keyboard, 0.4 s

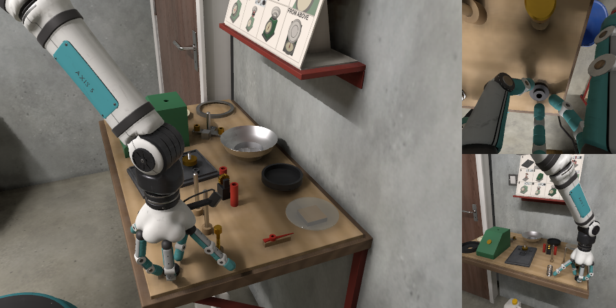R -122 573 581, 0 100 1, -46 1 -89, 33, tips 0 -25 147, 110 -36 131, 14 19 147, -14 20 147, -112 -37 129. Base. Camera 604, -1 50 87, 100 1 0

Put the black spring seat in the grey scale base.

> f2 x12 thumb 0 4 0 index -2 0 2 middle -4 -5 0 ring 3 -5 0
